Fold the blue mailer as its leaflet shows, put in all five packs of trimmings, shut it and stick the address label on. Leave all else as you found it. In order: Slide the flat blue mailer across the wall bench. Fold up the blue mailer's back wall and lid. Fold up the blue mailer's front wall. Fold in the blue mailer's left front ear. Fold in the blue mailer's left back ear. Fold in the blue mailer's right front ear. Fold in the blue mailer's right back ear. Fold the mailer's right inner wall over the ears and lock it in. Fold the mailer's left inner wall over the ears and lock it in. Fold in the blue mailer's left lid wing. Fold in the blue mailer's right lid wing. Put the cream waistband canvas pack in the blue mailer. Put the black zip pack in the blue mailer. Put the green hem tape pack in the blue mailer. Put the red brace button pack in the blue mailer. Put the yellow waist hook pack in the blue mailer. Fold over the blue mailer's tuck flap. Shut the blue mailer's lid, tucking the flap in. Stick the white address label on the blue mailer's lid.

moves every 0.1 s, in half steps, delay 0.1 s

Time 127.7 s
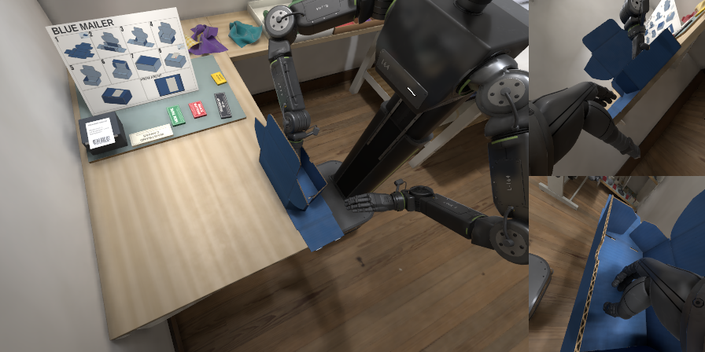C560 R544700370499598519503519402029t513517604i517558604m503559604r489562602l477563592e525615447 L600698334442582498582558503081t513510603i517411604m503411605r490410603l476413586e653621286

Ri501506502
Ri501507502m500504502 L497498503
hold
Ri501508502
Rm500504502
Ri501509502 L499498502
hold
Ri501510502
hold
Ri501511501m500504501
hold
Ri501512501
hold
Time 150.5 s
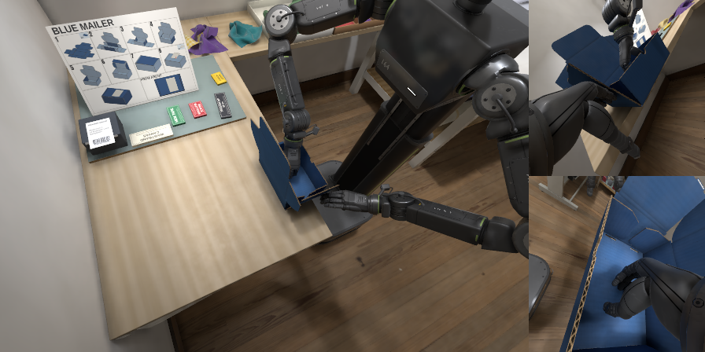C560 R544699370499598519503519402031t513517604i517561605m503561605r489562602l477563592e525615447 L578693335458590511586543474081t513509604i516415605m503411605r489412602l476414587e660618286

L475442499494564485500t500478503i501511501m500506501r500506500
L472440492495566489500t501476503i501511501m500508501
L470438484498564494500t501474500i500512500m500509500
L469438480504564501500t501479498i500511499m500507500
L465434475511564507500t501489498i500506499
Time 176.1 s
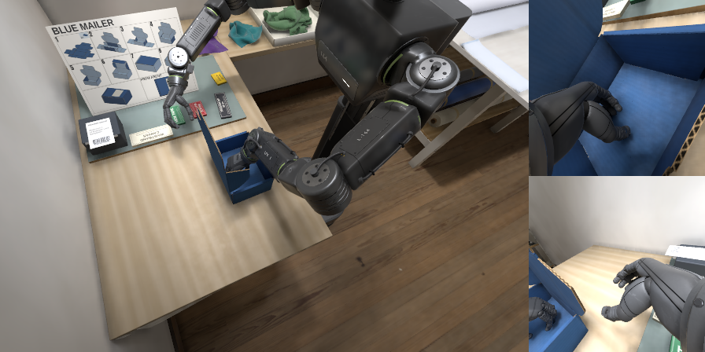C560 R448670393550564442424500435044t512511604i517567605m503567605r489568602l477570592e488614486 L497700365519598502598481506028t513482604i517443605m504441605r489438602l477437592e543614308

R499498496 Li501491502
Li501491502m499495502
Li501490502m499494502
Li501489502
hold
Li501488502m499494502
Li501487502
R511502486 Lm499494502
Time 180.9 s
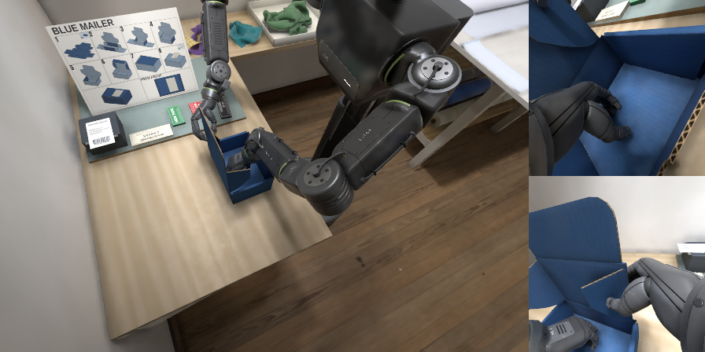C560 R472664375537564433413500451013t512526603i517551605m503551604r489550602l477550592e477591472 L498699365518598502598482506032t513482604i518437606m503438606r489438602l477437592e543614308

R457494559502464501500t500490501i500511500m500511501r500516500l499513500 Lm500497501
R451488579505478503500t501494501i500507500m500506501r500508500l500509500
R463478599506490505500t501490501i500510501m500509501r500511500l500511500 Li500484500
R481470610509496508500t501496500i500504500m500503500r500503500l500505499
R493466615509498510500t500493500i500507500m500507500r500507500l500508499 Li500484501
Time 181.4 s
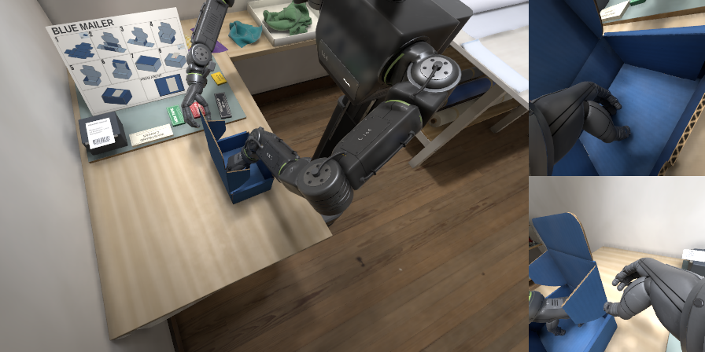C560 R465661390549566443424500435033t512516604i518562605m503562605r489563603l477564592e486602490 L498699365518598502598482506031t513482604i518438605m503439606r489438602l477437592e543614308

R497468603509500508500i500504500
R499480567506500505500
R501490531l500501500
Li501485500
Lm501497500
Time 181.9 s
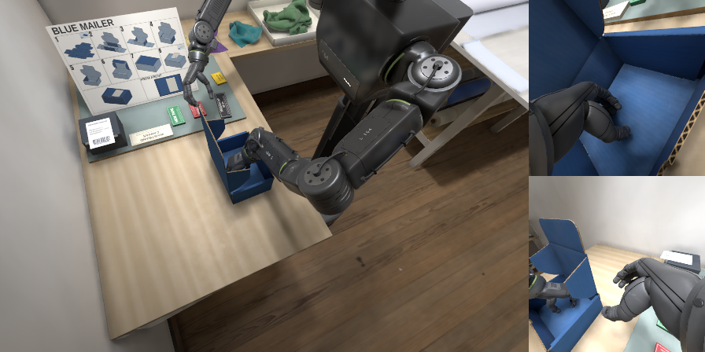C560 R465656406546571446424500435044t512511604i518567605m503567605r489568603l477570591e495597504 L498699366518598502598482506032t513482604i517438606m503439606r489438602l477437592e543614308

Li501485501
Li501486501
hold
R499500498
hold
R498502499 Lm499498500
Li500486501m499499500
hold
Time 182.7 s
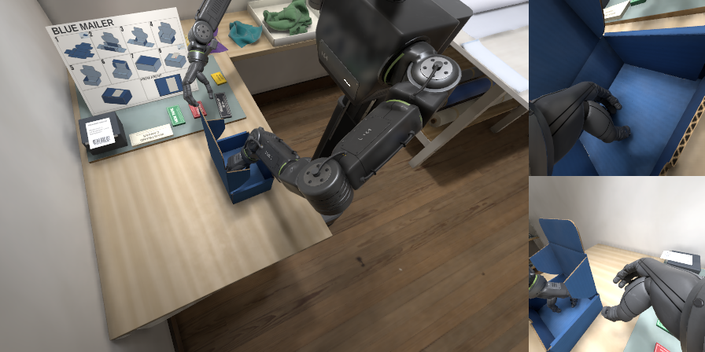C560 R465657406546571447424500435044t512511604i518567605m503567605r489568603l477570591e495597504 L497699365518598502598482506032t513482604i518438605m504437605r489438602l477437592e543614308

R502500499
hold
L507518496m500500501
L509492495
L509460495m500501500
L510428497e496452480
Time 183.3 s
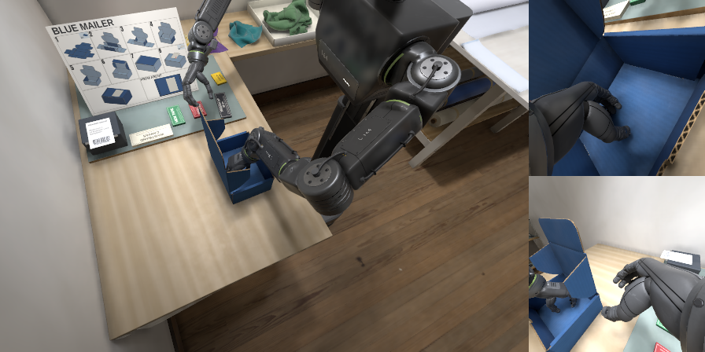C560 R465657406546571447424500435044t512511604i518567605m503567605r489568603l477570591e495597504 L498699365519598502598481506035t513482604i518433607m503437606r489438602l477437592e543614308

Re495492497 L513406502i500504499e496440478
L523400508i500511500m500501500e498440480
L531400512i500512499e501442481
L529392493499498502500e514438471
L522382470498496509500e531428457
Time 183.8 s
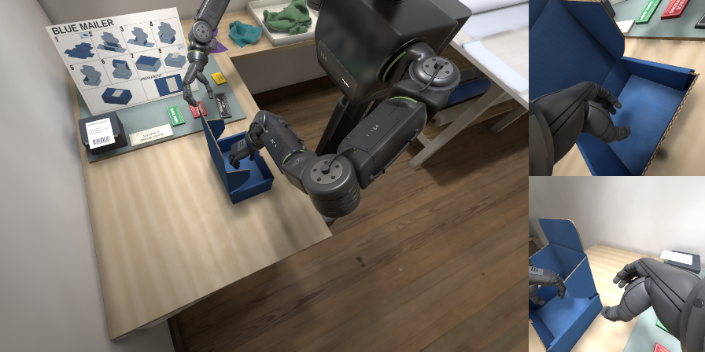C560 R465657406546571446424500435044t512511604i518567605m503567605r489568603l477570591e495596504 L501680366520598501598480506032t513482604i518437606m503439605r489438602l477437592e543603303

L517372451498494513500e549424448
L514368444498492515500e557418447
L514368442498492515500
L512370442498492515500
L513370440498492515500
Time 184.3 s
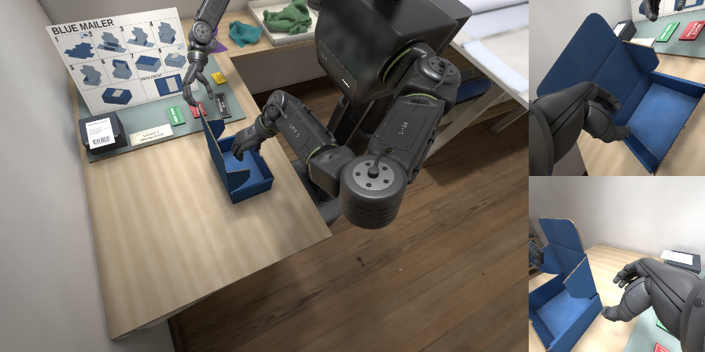C560 R465657406546571447424500435044t512511604i518567605m503567605r489568603l477570591e495596504 L504653356510600501599490512031t513482604i518438605m503439605r489438602l477437592e552588293

L512370436497492518500e586416466
L508380422496490520500e595422469
L504392407494488523500e608440470
L495412393493486525500
L489432380492486528500
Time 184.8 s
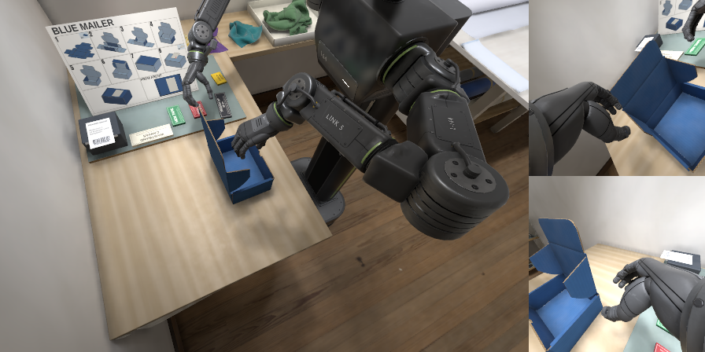C560 R465657406547571447424500435044t512511604i518567605m503567605r489568603l477570591e495596504 L504628341495600499598505519031t513482604i518438605m503439605r489438602l477437592e571572285

L487444372490486530500
L487450366490484530500
L489452366490484530500
L491454365490484530500
L489454366488484531500
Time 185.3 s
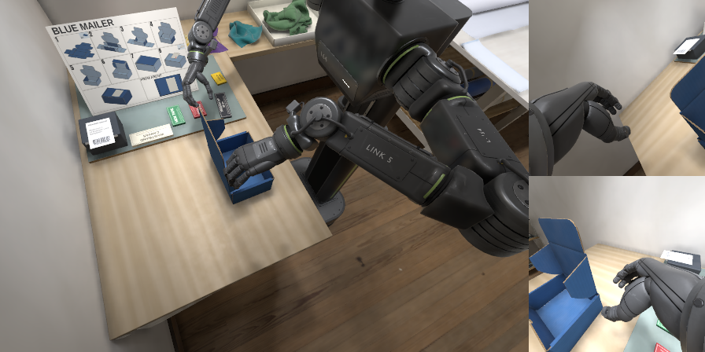C560 R465657406546571447424500435044t512511604i518567605m503567605r489568603l477570591e495596504 L500617313475596491592526528031t513482604i518438605m503439605r489438602l477437592e594576281

L489456364488484531500
L485456365490484530500
L483456367490484530500
L487468402492488521500
L494482445
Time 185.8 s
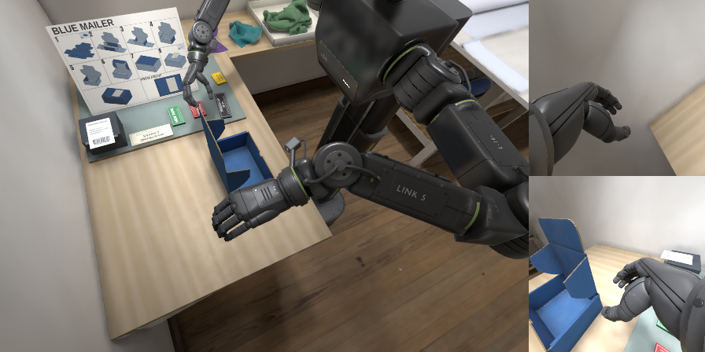C560 R465657406546571447424500435044t512511604i518567605m503567605r489568603l477570591e495596504 L496607285457588482581547535031t513482604i518438605m503439605r489438602l477437592e606581281

hold
hold
L501498502499500502500
hold
hold
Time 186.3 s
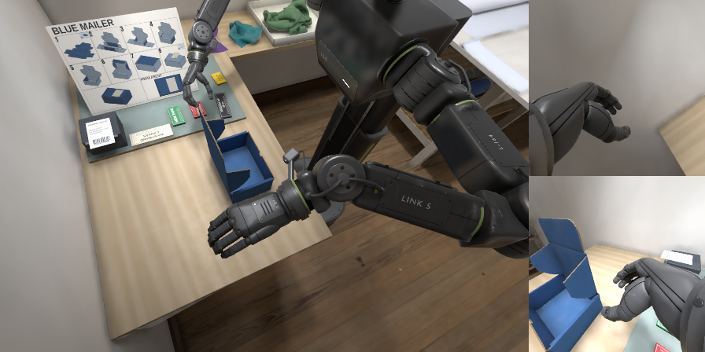C560 R465657406546571447424500435044t512511604i518567605m503567605r489568603l477570591e495596504 L495606280454586479579550536031t513482604i518438605m503439605r489438602l477437592e608582281

hold
B502500503
B508500515
B516501532
B524501547
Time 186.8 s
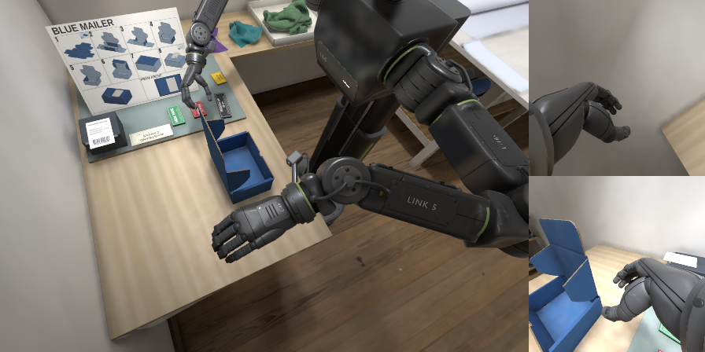C560 R463656401548571448426500432044t512511604i518567605m503567605r489568603l477570591e492596502 L498605277454586477577551538031t513482604i518438605m503439605r489438602l477437592e609582281

B530502557
B531502559
B528502554
B521501542
B512501524
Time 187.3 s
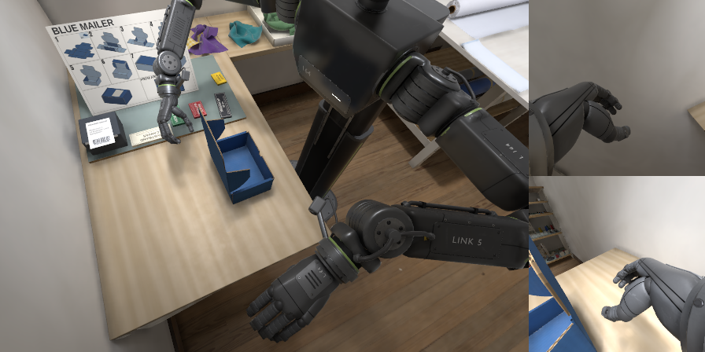C560 R454657367558571459442501419044t512511604i518567605m503567605r489568603l477570591e463596472 L513607251460586469568550553031t513482604i518438605m503439605r489438602l477437592e622582280

hold
hold
hold
hold
hold
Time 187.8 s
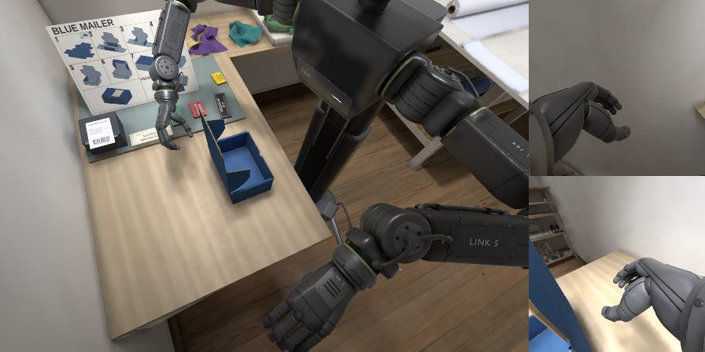C560 R455656364559571460444500417044t512511604i518567605m503567605r489568603l477570591e459596466 L516605250461586468567551555031t513482604i518438605m503439605r489438602l477437592e625582280

R499500498
hold
hold
hold
hold
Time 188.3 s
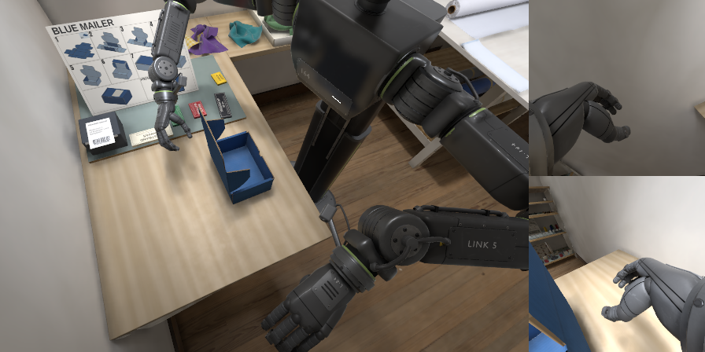C560 R454657363559571460444500417044t512511604i518567605m503567605r489568603l477570591e458596466 L516606249461586468567551555031t513482604i518438605m503439605r489438602l477437592e625582280

hold
R479512519502484512500t500498500i500503500m500503500r500503500l500502500
R456526536502470527500
R438536552503458537500t500496500i500505500m500505500r500504500l500504500
R434540557501454539500t500498500i500502500m500502500r500501500l500502500
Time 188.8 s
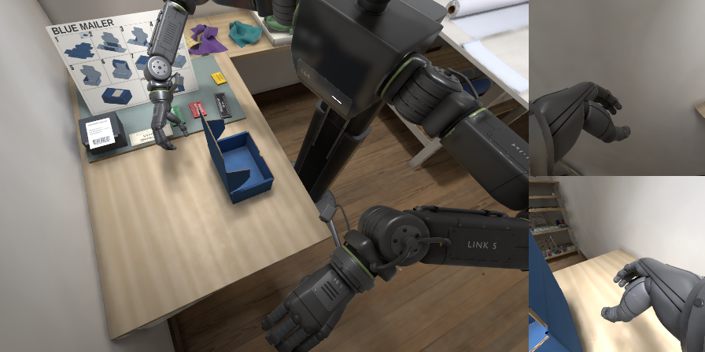C560 R450660367556576467453496412048t512509604i518569605m503570605r489570603l477572591e459598466 L516606249461586468567551555031t513482604i518438605m503439605r489438602l477437592e625582280

R432544560501452539500t500495500i500505500m500505500r500505500l501502500
R432546560503452539500t501498500i500502500m500501500r500502500l500501500
R435546561504452541500t501494500i500505500m500505500r500506500l501502500
R435546561504454541500t500498500i500501500m500501500r500501500l500502500e493514477
R437544561504454541500t500494500i500505500m500506500r500505499l500506498e490508474
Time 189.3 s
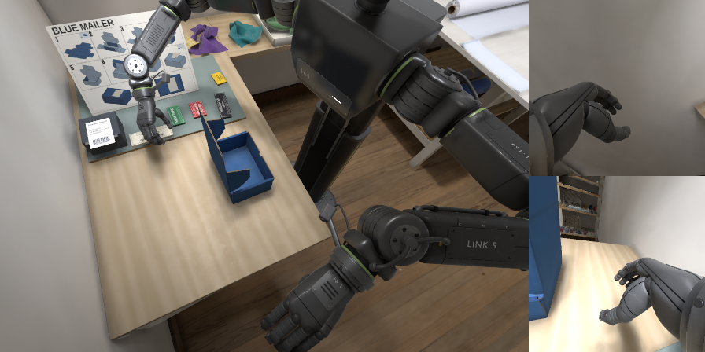C560 R435670380540590486488490401059t513504604i518575605m503575605r489576603l477576591e458602463 L516606249461586468567551555031t513482604i518438605m503439605r489438602l477437592e625582280

R437546563504454541500t500499500i500501500m500501500r500501499l500502499
R435544561504452541500t500494500i500506500m500506500r500506500l500505498
R433544562504452541500t500499500i500502500m500501500r500502500l500501500
R433544562504452541500t500494500i500506500m500506500r500506500l499505498
R436544559504456541500
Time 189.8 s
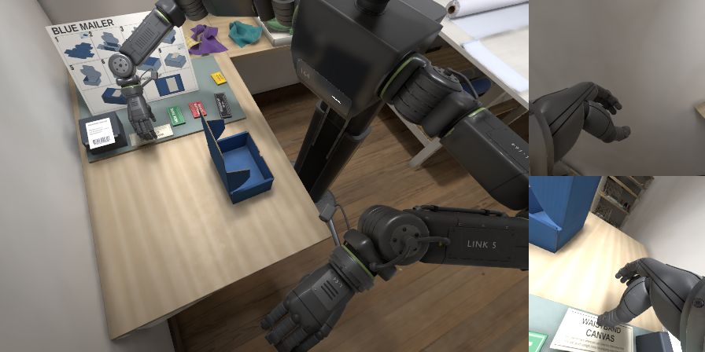C560 R420680393515599497525493403069t513499604i518580605m503580605r489581602l477581589e457605458 L516606249461586468567551555031t513482604i518438605m503439605r489438602l477437592e625582280

R456532542502468529500m500504500
Rl500501499
hold
R501500502501498504500
R501498502
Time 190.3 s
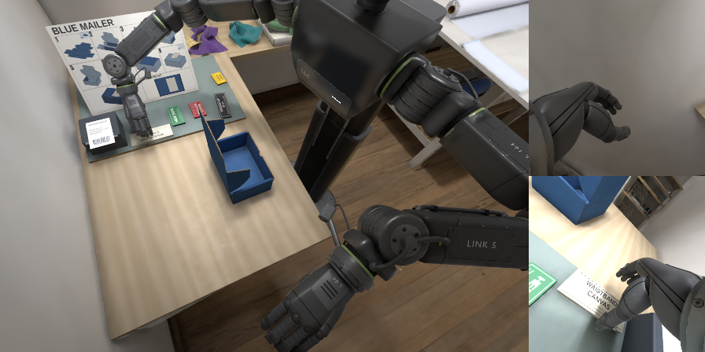C560 R413685400501600500542499409078t513494604i518584605m503584605r489585602l477582589e456608454 L516606249461586468567551555031t513482604i518438605m503439605r489438602l477437592e625582280

hold
R502510501
R504530501
R507548502
R507556502500498500500
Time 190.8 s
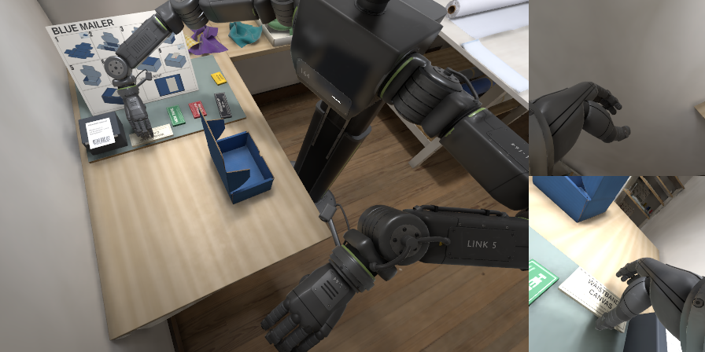C560 R413688400500600500542500409078t513494604i518584605m503584605r489585602l477582589e456609453 L516606249461586468567551555031t513482604i518438605m503439605r489438602l477437592e625582280

R505552503
R504538501
R502526499
R502520499
R502514499
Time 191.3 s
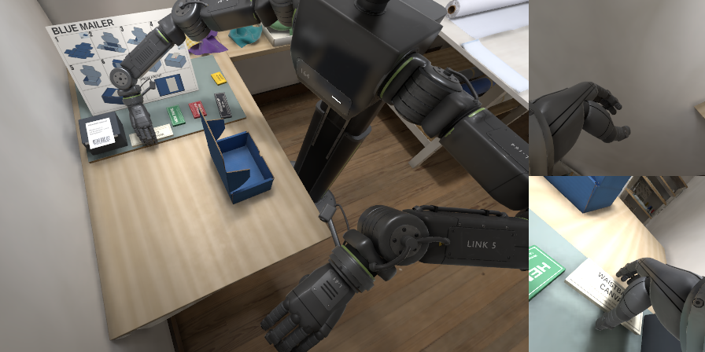C560 R413697400500600500543500410078t513494604i518584605m503584605r489585602l477582589e457615448 L516606249461586468567551555031t513482604i518438605m503439605r489438602l477437592e625582280

hold
hold
hold
Rt500507500i500493500m500495500r500494500l500494502
Rt500513500i500488500m500489500r500489500l500489503
Rt500513500i500488500m500488500r500488500l500487502
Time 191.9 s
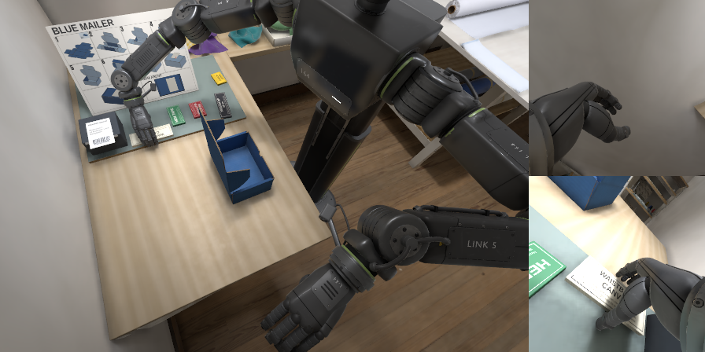C560 R413698400500600500543500410075t513495604i518582605m503583605r489583602l477580590e457617447 L516606249461586468567551555031t513482604i518438605m503439605r489438602l477437592e625582280

Rt500513500i500488500m500488500r500488500l499492500
Rt500512500i500499500r500489500l499498499
R501500502t500507500i500497500m500499499r500499500l500504499
R499502502t500513499i500494500m500498499r501499500
Rt500519498i500490499m500496499r501498500
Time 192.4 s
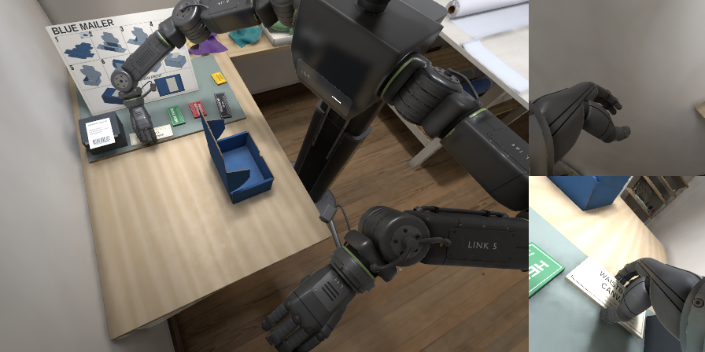C560 R413698399500600500543500410054t513507604i518572605m503574606r489570602l477568592e457617447 L516606249461586468567551555031t513482604i518438605m503439605r489438602l477437592e625582280

Rt500518499l500501500
Rt500518498i499487499m500492499l500498500
Rt500518498
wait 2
R501488502
R501470502e494476516
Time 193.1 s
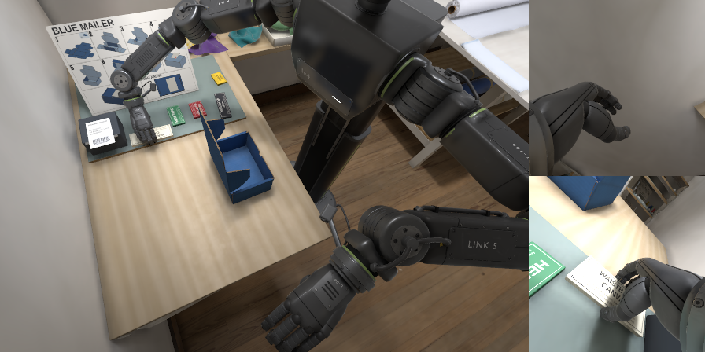C560 R413698399500600500543500410052t513508605i518572605m503575605r489572602l477568592e457617446 L516606249461586468567551555031t513482604i518438605m503439605r489438602l477437592e625582280

R501438502e494456535
R502418501t500519497m500497500e491446540
R505430503e495460533
hold
hold
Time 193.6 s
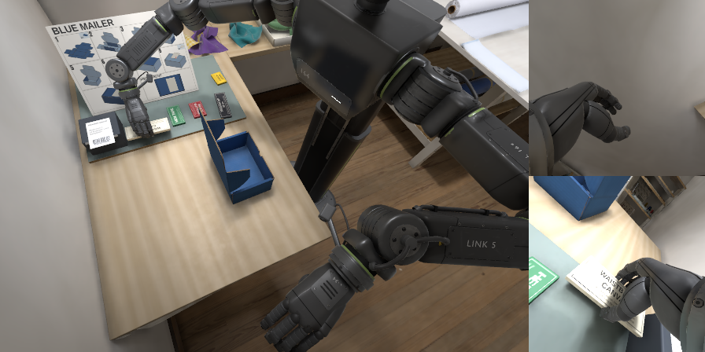C560 R413687400499600500543500410051t513509604i517572605m503572605r489571602l477568592e456609453 L516606250461586468567551555031t513482604i518438605m503439605r489438602l477437592e625582280

hold
hold
hold
hold
hold
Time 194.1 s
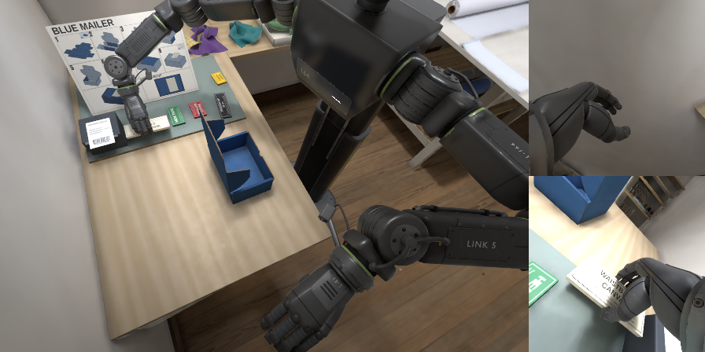C560 R413686400500600500543500410051t513509604i517572605m503572605r489571602l477568592e456608454 L516606249461586468567551555031t513482604i518438605m503439605r489438602l477437592e625582280

R502496501t499518498m500496500
hold
hold
hold
B499500499
B492501492
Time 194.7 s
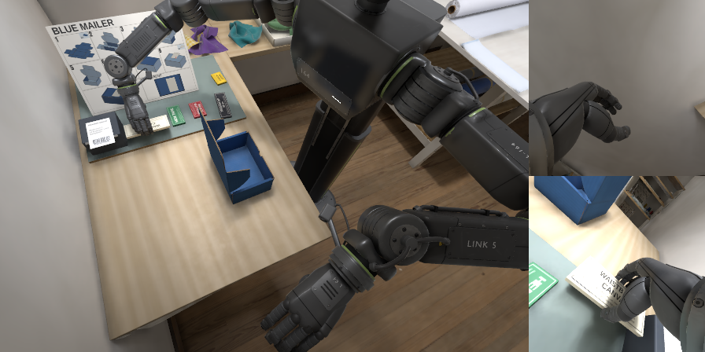C560 R413685400500600500543500410051t512508604i517571605m503572605r489571602l477568592e456608454 L516606249461586468567551555031t513482604i518438605m503439605r489438602l477437592e625582280

B478504478
R506496507 B463507464
B452510454
B447511449
B447511449
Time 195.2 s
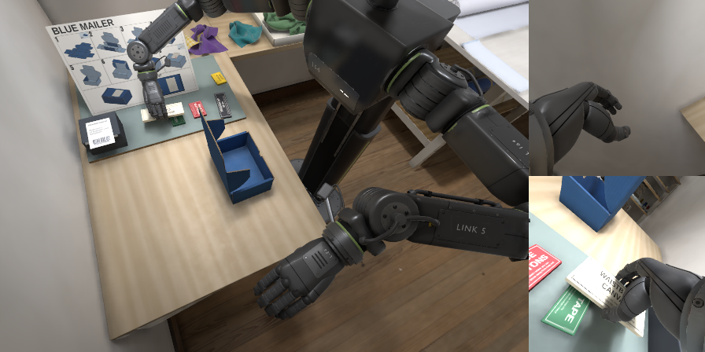C560 R427686423500600500533500406051t512508604i517571605m503572605r489572602l477568592e476607474 L514606263458586472572551548031t513482604i518438605m503439605r489438602l477437592e626582282

B453510454
B463507463
B477504477
hold
Rt501519498i500488500r500496499
